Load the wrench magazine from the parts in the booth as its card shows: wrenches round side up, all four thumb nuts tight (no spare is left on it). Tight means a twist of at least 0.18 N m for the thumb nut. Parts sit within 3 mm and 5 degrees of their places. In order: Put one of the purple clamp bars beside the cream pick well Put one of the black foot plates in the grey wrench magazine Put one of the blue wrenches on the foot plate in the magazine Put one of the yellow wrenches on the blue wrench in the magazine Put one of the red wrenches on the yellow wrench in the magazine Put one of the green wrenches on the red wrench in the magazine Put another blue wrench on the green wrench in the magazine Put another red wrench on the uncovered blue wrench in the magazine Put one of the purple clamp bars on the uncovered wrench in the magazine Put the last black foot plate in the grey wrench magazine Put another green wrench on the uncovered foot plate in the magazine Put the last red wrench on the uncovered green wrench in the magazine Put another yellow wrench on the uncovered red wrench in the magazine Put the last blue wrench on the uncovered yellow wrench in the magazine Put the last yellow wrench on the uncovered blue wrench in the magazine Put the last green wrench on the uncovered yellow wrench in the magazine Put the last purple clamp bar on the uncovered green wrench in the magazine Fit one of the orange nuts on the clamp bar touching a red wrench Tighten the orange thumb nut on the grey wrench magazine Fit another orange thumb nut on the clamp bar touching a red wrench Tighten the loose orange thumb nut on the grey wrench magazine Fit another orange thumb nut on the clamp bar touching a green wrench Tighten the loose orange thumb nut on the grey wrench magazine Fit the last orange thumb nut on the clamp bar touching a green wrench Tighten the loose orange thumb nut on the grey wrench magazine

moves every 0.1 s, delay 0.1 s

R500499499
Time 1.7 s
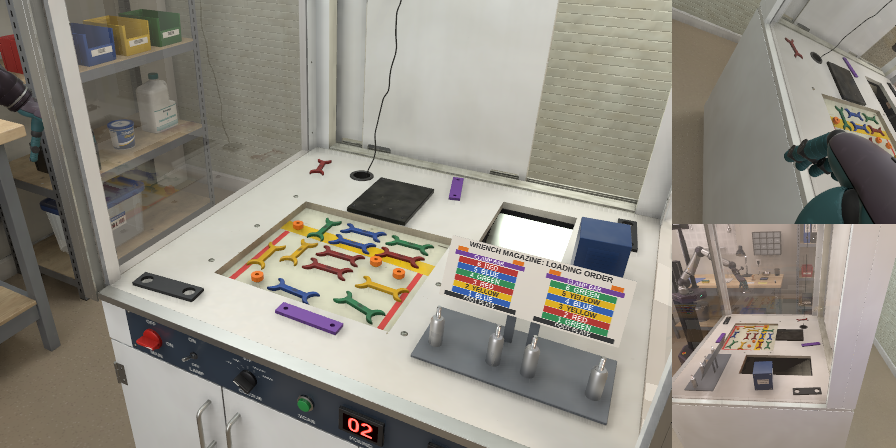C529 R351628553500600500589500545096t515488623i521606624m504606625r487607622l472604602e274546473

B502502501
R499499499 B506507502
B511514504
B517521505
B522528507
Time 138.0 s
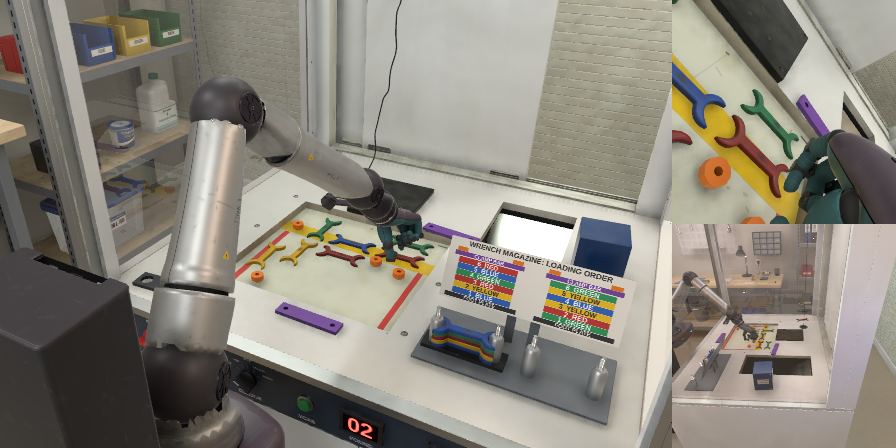C529 R537670515524597491547497588011t518528606i518566608m506543574r490540566l478539560e464567441

R505511536
R503505521
hold
hold
hold
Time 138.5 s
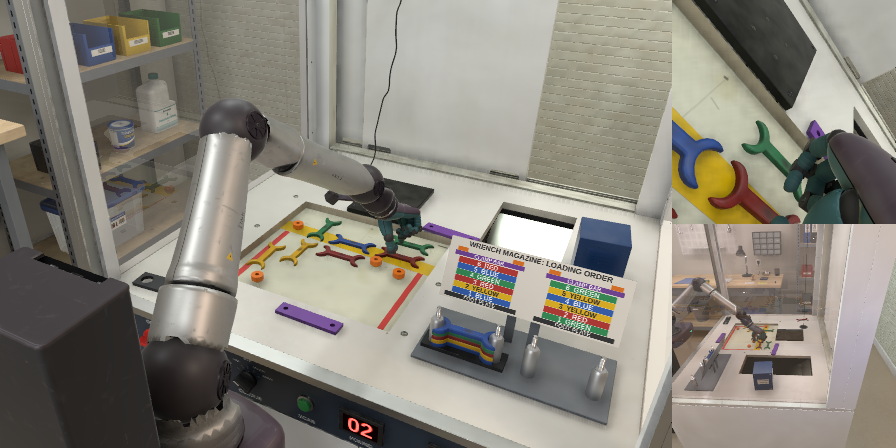C529 R539674528524597491547497588011t518528606i518566608m506543574r490540566l478539560e464578452

R501500499500500500500
hold
hold
R501504498
R501509497
R501514497
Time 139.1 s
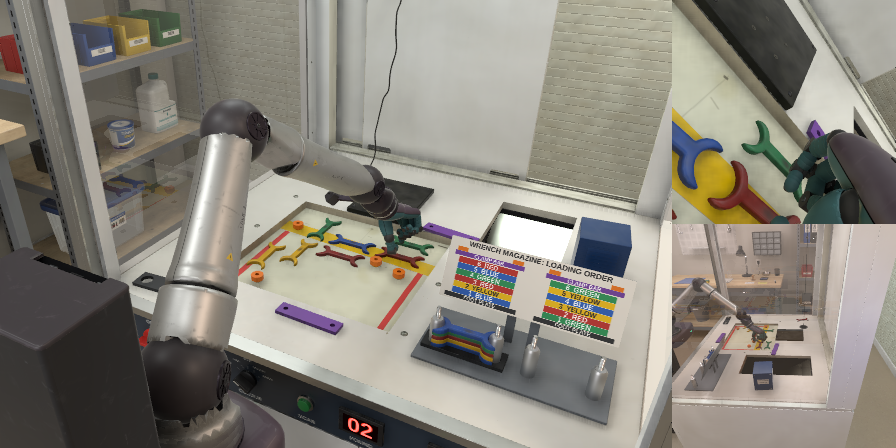C529 R539675528524597491547497588011t518528606i518566608m506543574r490540566l478539560e464579452

R501517498500501500500
R501516498
R500513499
hold
hold
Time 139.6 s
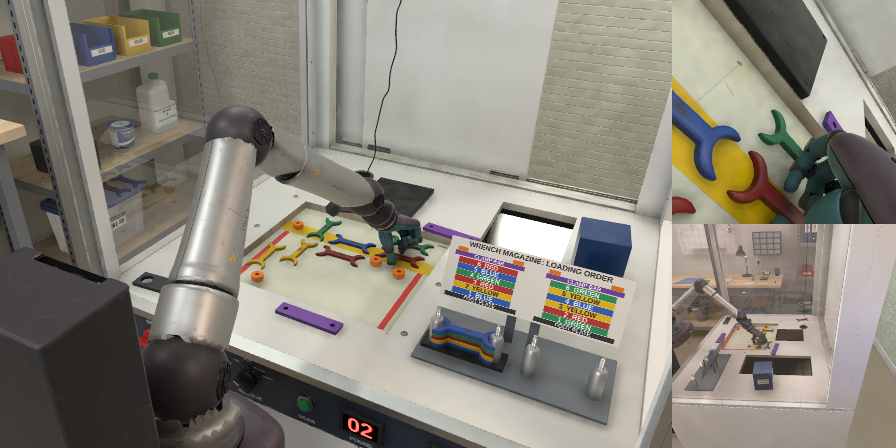C529 R539681528524597490548497588011t518528606i518566607m506543574r490540566l478539560e465581454

Rt500500501
Ri499500501
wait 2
Rt500505500i500495500
hold
Ri501495500
R500502498500499500500i501495500
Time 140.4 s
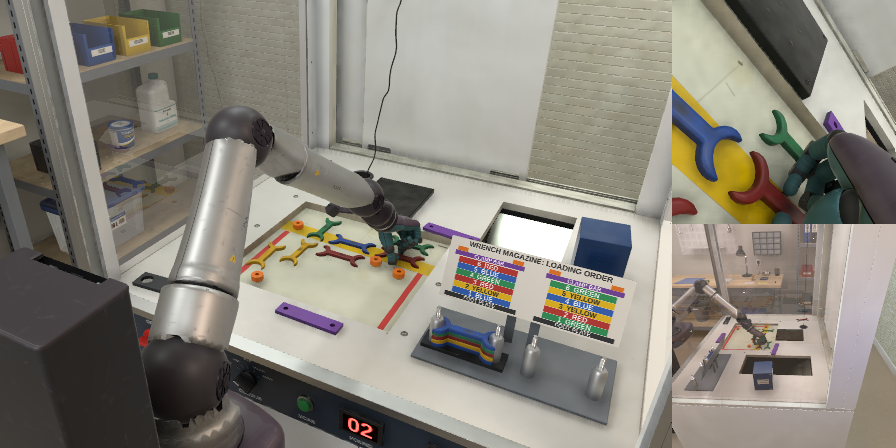C529 R539681528524597491548496588005t517532606i518561607m506543574r490540566l478539560e465582454

hold
R500502498500500500500t501498500i499500500
R500500498t501501499i500498499m500500499r500500499l500500499
R500497497t501505497i501495497m500500497r500500497l501500497
R500492498t501508497i501493497
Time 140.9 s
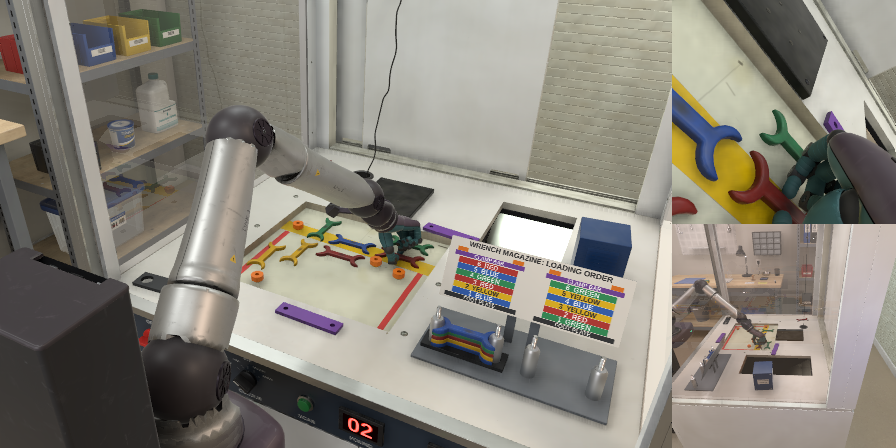C529 R539682528524597491548496588003t518533606i518559607m507543573r490540565l479539559e466582454

R500485499m500500497r500500497l501501497
R500478499t500505498i501493498m500500497r500500497l501501497
R500476499t500503499i501496499m500500497
R500481499t500503498m500500497r500500497l500500498
Rm500500497l500500498
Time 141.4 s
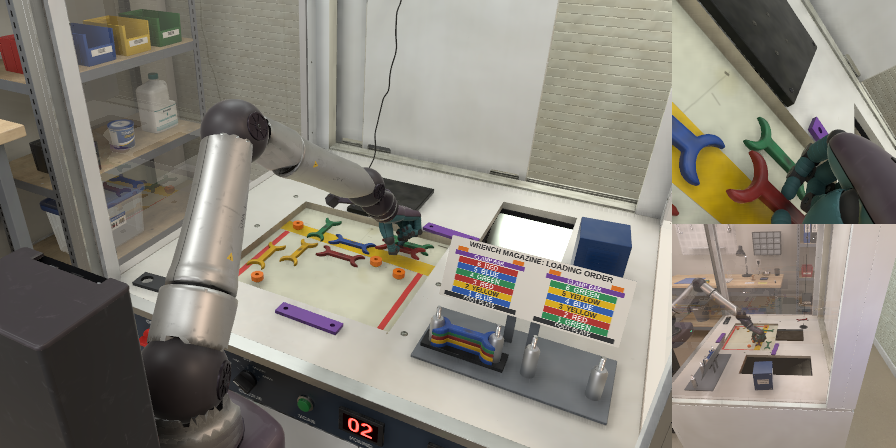C529 R539675527524597491548496588003t518533606i519558608m507543568r490540561l479540555e464579452

Rm500500497r500501497l500500498
hold
Rm500501498l500501499
R500499499
R499497493m500501499r499501499
R498494483
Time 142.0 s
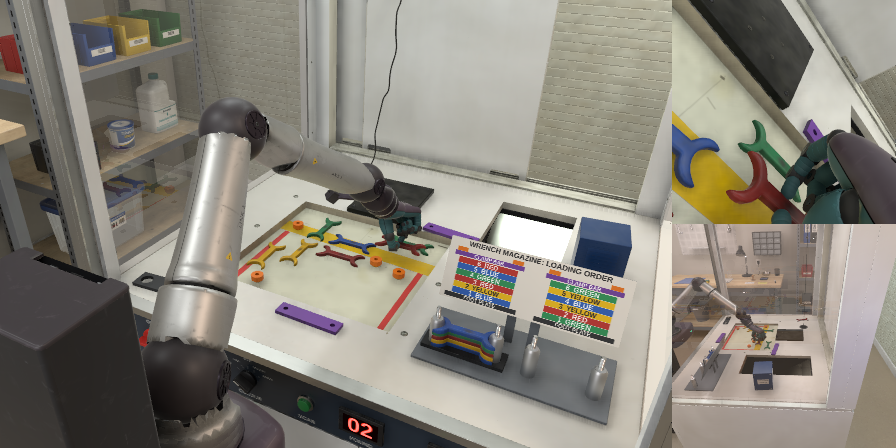C529 R539673528524597491548496588003t518533606i519558608m507544564r490541557l479541552e464578452

R497489468
R495484455
R494481445
R493480438501500501500i501495497r500501499l500501499
R493480435t500504498i501494497
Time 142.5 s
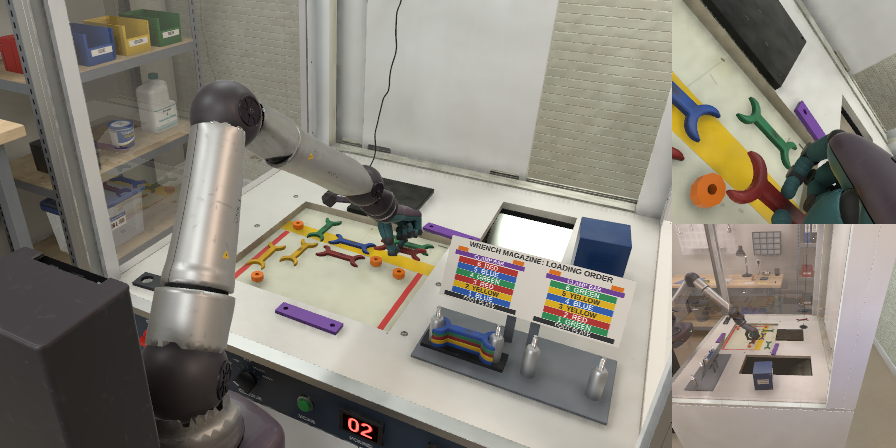C529 R537668514525597491548496588003t518533606i519559608m507544564r490542557l478541552e463568442

R492480435t500503498i501495497m500501499
R491480435t500504498
R491481436500499501500t500505497i501494496
R492481436t500506497i501493496
R494480436t500507496i501492495
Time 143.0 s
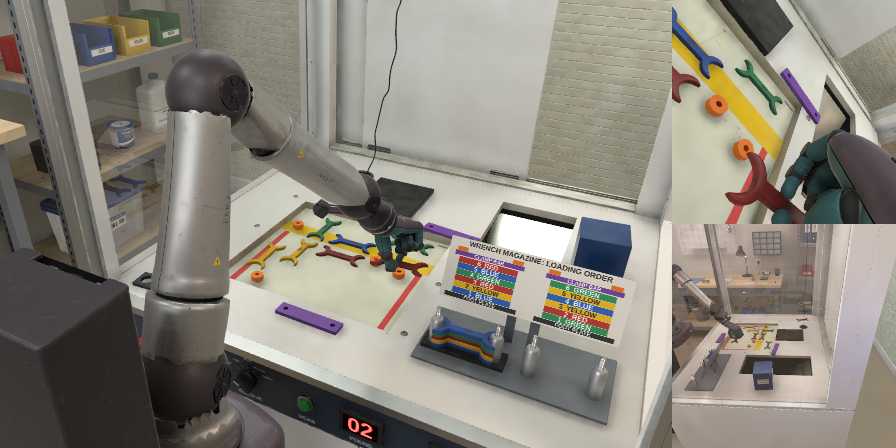C529 R534660486524597492547495588004t518533606i519558608m507545563r490543556l478542551e463553418

R500481435500500500500t500508496i501491495
R509483435e491490448
R522487439e495495463
R535491448500500501500t500507496i501492496e503498482
R545495457501499501500t500506497i501493497
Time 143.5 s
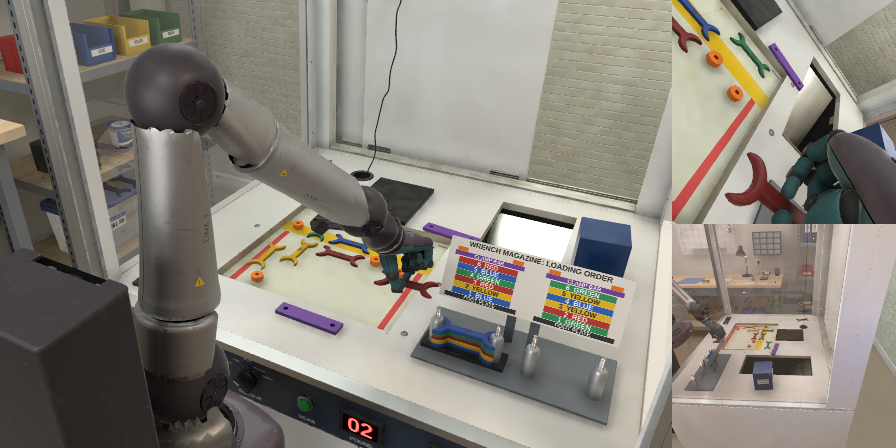C529 R535652459524597493547495588004t517533606i519558608m507545563r490543556l478542551e460547394

R551499464t500503498i501496498
R548502471i501495497
R539505478t500504498i501494497
R525505485t500505497i501493496
R513503492t500506497
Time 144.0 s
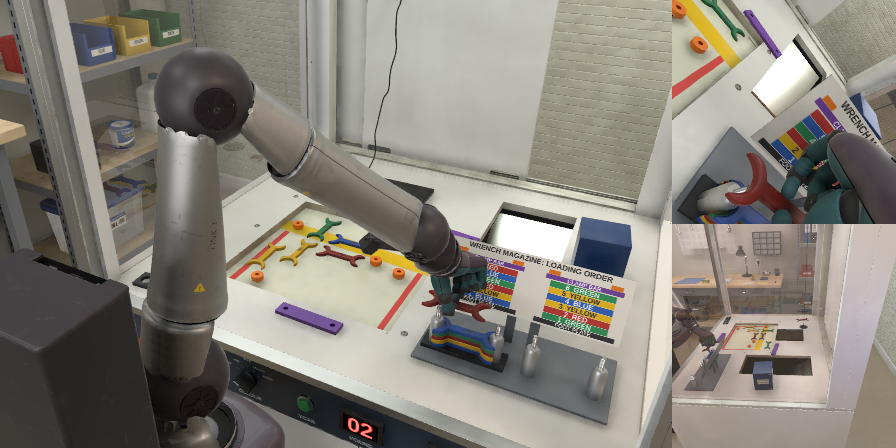C529 R555652443523597494547494588004t517533607i518558608m507545563r490543556l478542551e470548395

hold
Rt500503498i501496497
hold
hold
Rm500499501
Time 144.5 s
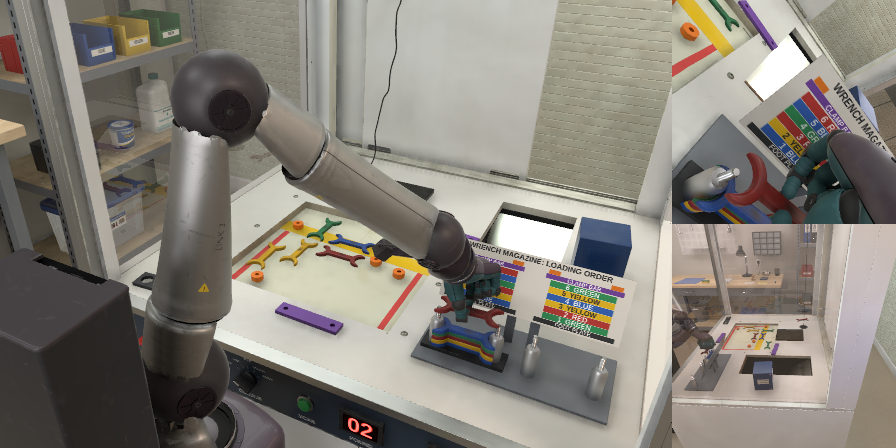C529 R558653442523597494547494588004t517533606i518559608m507545563r490543556l478542551e471548395

hold
R498500500
hold
hold
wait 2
R501507501500502502500
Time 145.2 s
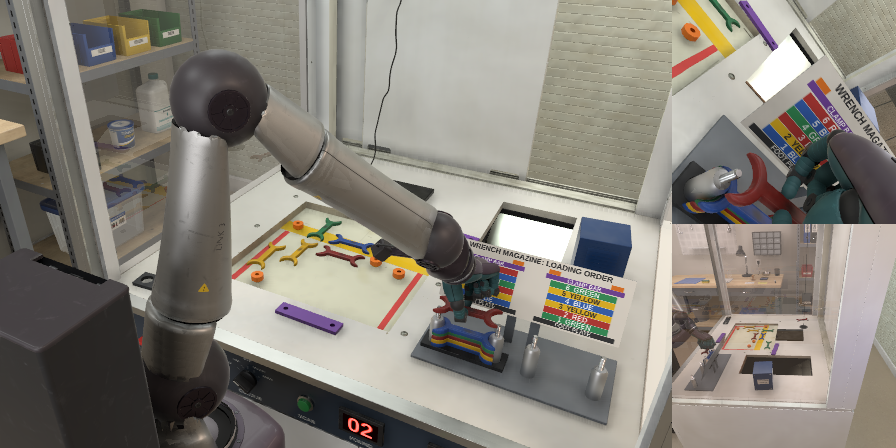C529 R557653442523597494547494588003t517533606i518559607m507544564r490543556l478542551e471548395

R503515502499503504500
R503521502
R503522501
R501518499
R500514498500501500500
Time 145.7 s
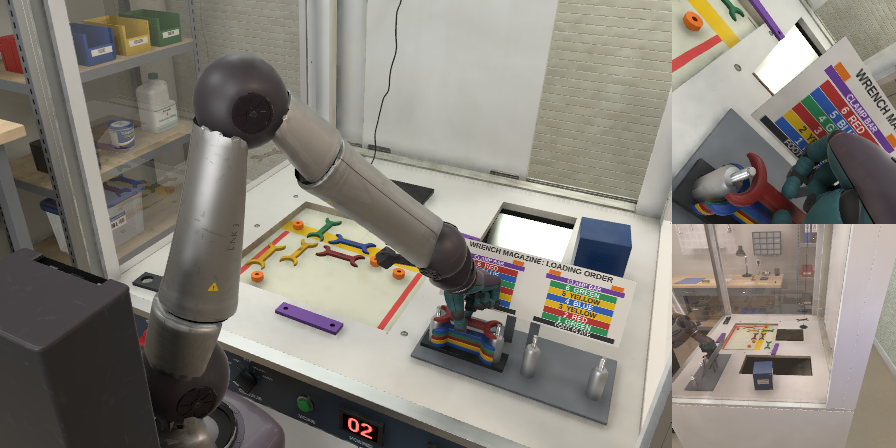C529 R558661443519598492549497587003t517533606i518559607m507544564r490543556l478542551e477550398

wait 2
R500501500
hold
Ri501495498
Rt500504498i501494498
Rt500502499i500497499
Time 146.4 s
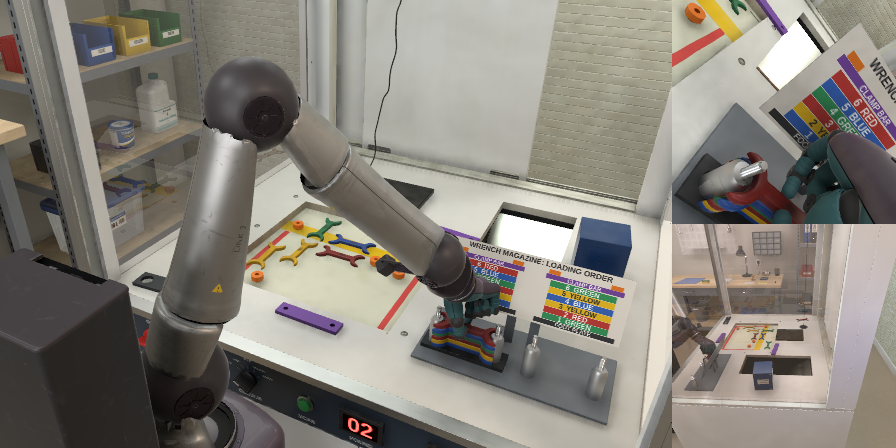C529 R558663443520598492550497587003t517533606i519559607m507544564r490543556l478542551e479551398

Rt499500500i500500499
Rt500498500i500502499
Rt500495502i500504500
R499496498t500495500i499505500
R498490496m500500501r500500501l500500501
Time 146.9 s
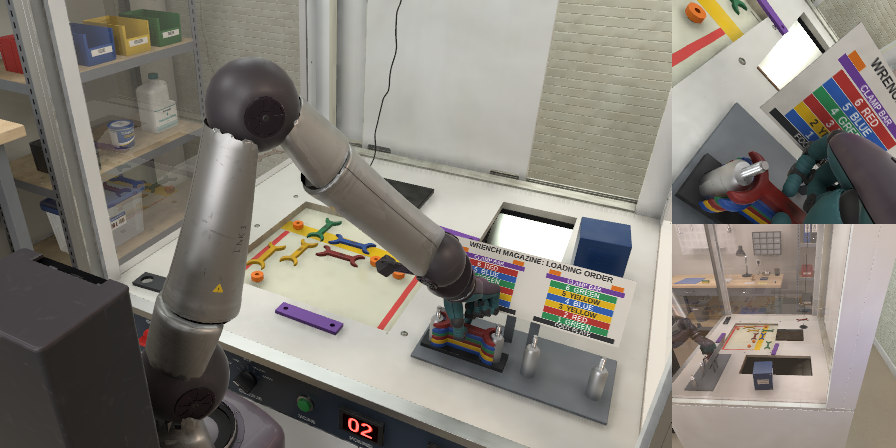C529 R558663443519598492550497587008t517530607i518562607m507544564r490543556l478542551e479551398

R496479494i499503500m500499505r500499502l501498503
R494469493m500499507r500498506l500499503
R483469499i500501501m500499507r500499504l501498505
R466479511m500500505l500500503
R451492522m500500503r500500502l500500503
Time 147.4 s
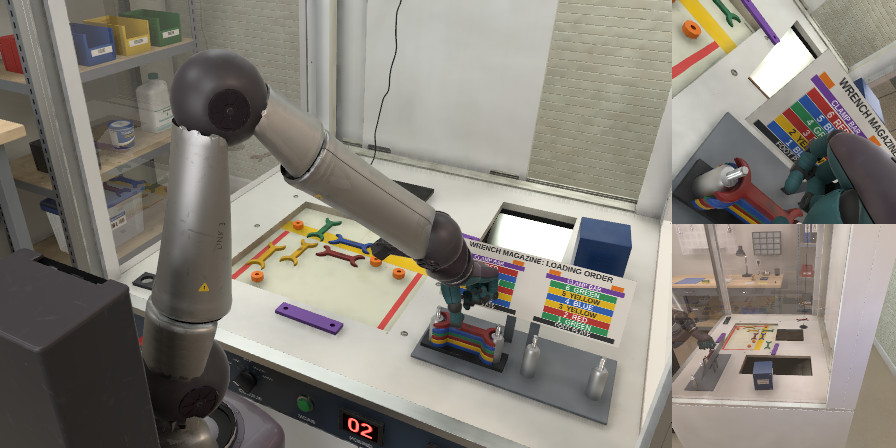C529 R555653442520598492550497587011t517528606i517566608m507543571r490541561l478540556e471548396

R444501527r500500502l500500502
R444506527m500500501r500500502
R446508525r500500502l501500501
R449509523r500500502l501500501
R456509518
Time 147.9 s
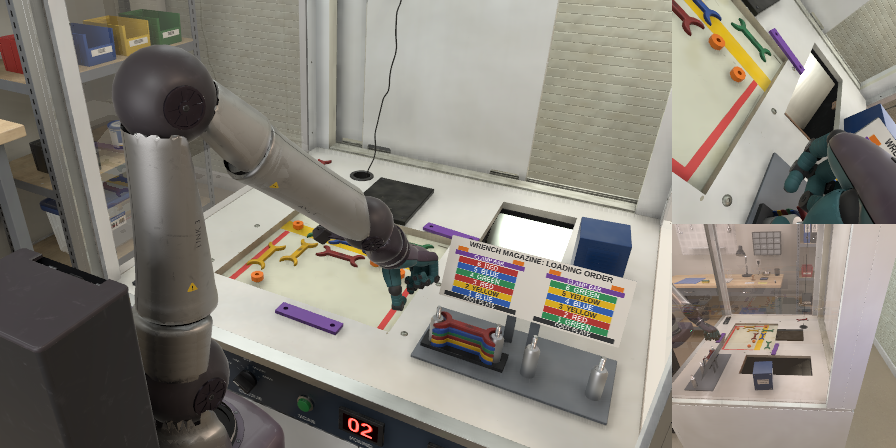C529 R532654453520598492550497587012t517528606i518566608m507543574r490541564l478540558e459546391

R464509514r500500501l500499501
R469509511r500499501
R470510510
R472510509
R474510508e490501508
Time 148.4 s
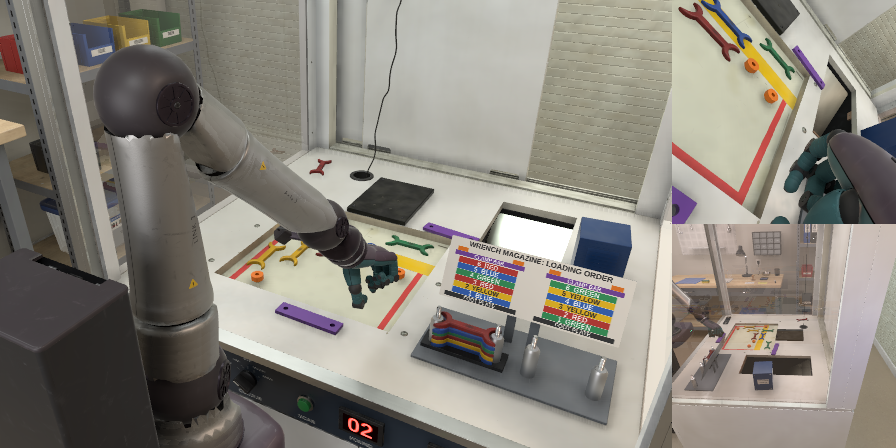C529 R516659459520598492550497587012t517528606i518566608m507543574r490540566l478539560e454546390

R476509507e487501510
R477509506
R476510506500499500500
R470512507
R461516509
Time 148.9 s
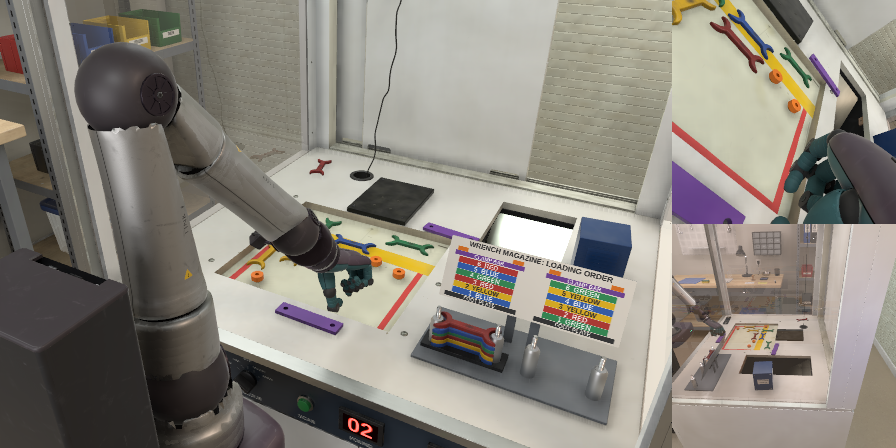C529 R506663462520598492549497587012t517528606i518566608m507543574r490540566l478539560e448547395

R459516509501500500500
R463514508
R475510504
hold
hold
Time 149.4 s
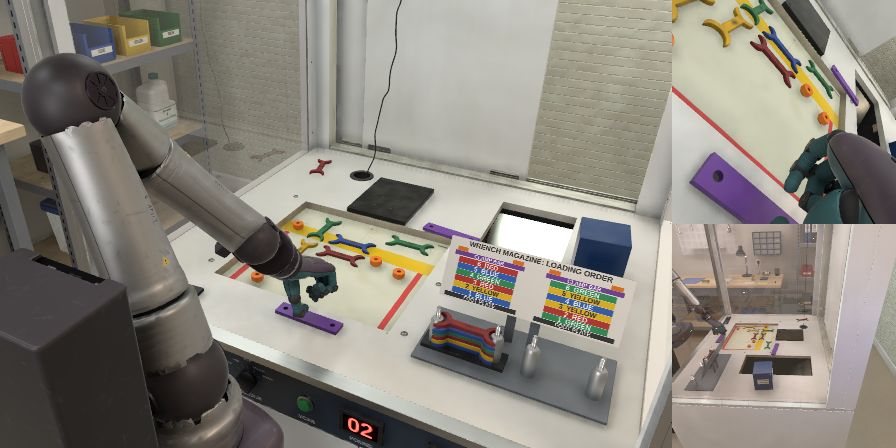C529 R491669466520598493549496587012t517528606i518566608m507543574r490540566l478539560e430552404

hold
hold
hold
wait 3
R501504499t500493501i499507500
R501509499t500492501i499508500
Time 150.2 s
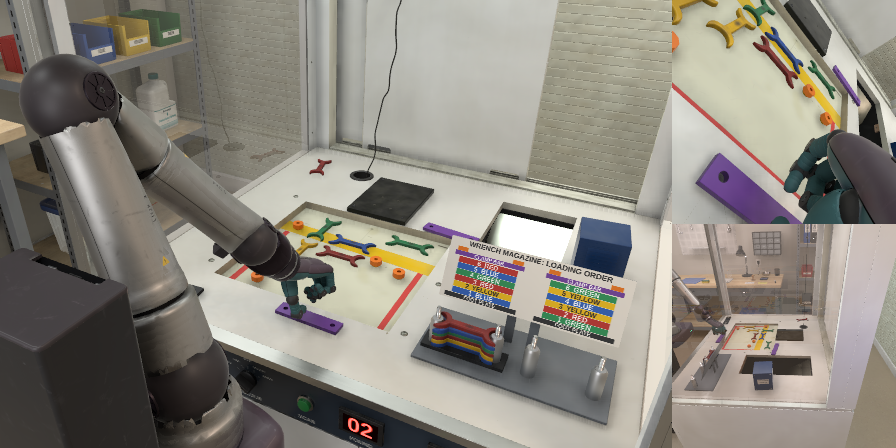C529 R491669466520598493549497587012t517528606i518566608m507543574r490540566l478539560e429552405

R501515499t499493500
R501518499
R500517499
R500514499
hold
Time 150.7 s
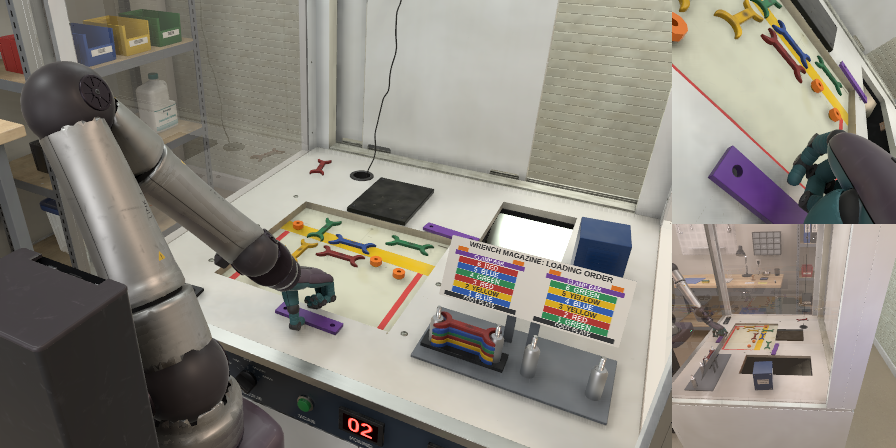C529 R491675466520598493549497587024t516520606i517574608m507543574r490540566l478539560e424557414

hold
hold
hold
Rt501504500i500495500
hold
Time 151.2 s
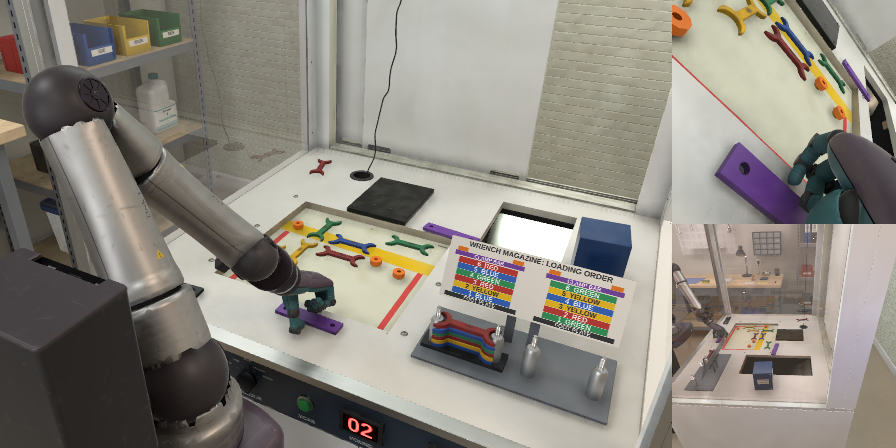C529 R491677466520598493549497587023t516520606i517573607m507543574r490540566l478539560e423558416

hold
Rt501503501i500495501
Rt501503501
R501501499i501496501
R501500499t500499500i500499500
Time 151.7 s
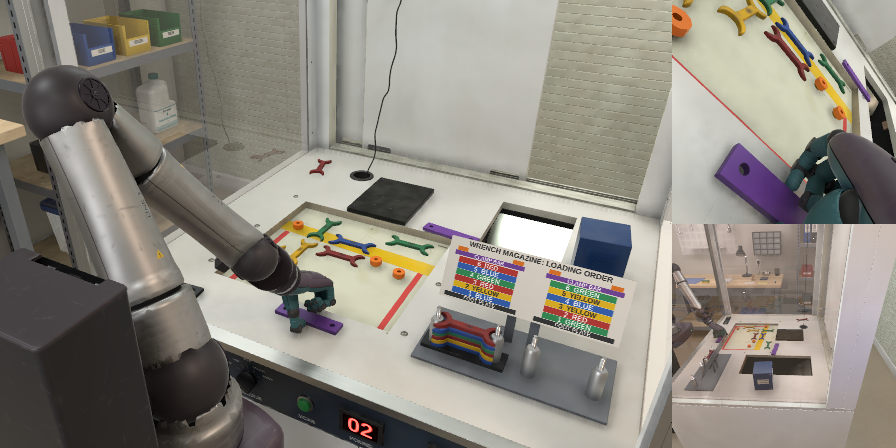C529 R491677466520598493549496587016t516524606i517567608m507543574r490540566l478539560e423558416

R501498498t501502499i501497498m500500499r500500499l501500499
R501493498t501506498i501493497m500500497r500500497l501500497
R501486499t501509498i501492497
R501479500t500504499i501495499m500500497r500500497l501500497
R500477500t499502499i500497499m500500497r500500497l501501497
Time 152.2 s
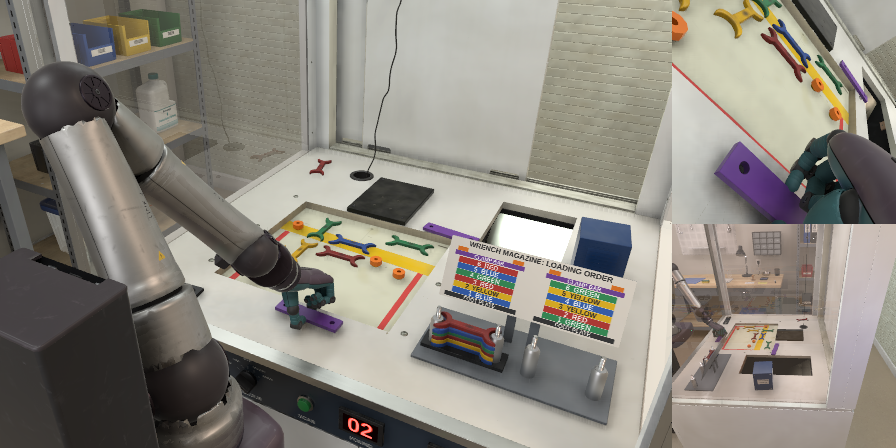C529 R491673466520598493549496587015t517525607i517566607m507543571r490540563l479539557e426555410

R500483499m500500497
Rm500500497r500500497l500500498
Rt500501499m500500497r500501497l500500498
R501499499
Rm500501498l500501499
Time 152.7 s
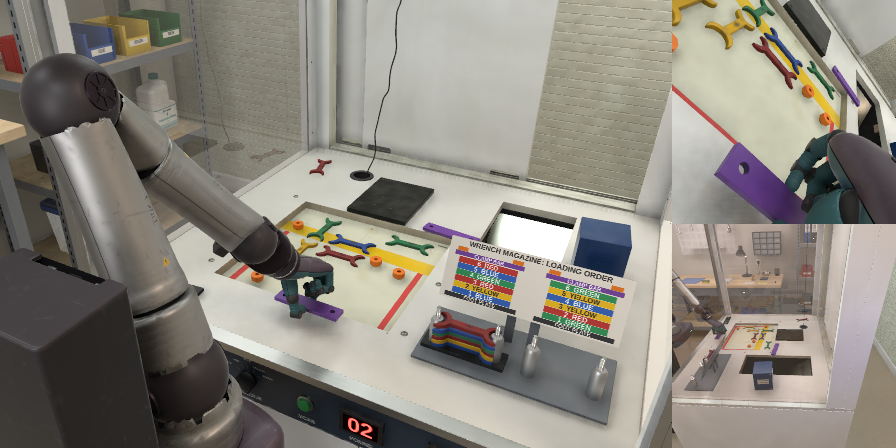C529 R491669466520598493549497587015t517525606i517566608m507543566r490540559l479540553e430552404

hold
R506497498m500501498r500501499l500501499
R515492496
R527486494
R537481492500499500500r499501499l500501499
R541480491
